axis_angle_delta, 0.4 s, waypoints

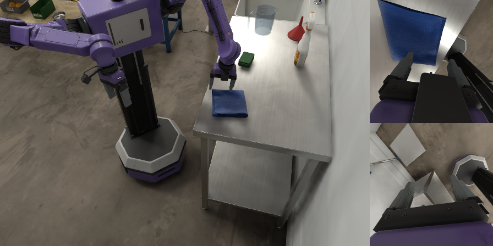R 491 -194 1182, 18 0 -98, -92 -35 -16, 86. L 486 268 1008, -7 -11 -99, -52 -84 13, 84. Camera 1306 -314 1951, -58 27 -77, 48 88 -5

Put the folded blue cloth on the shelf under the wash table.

right position: 0.0 0.0 -0.1
left position: 1.1 6.3 1.4; rotation: 0.87 -0.49 0.00 6.9; gripper: 9.2
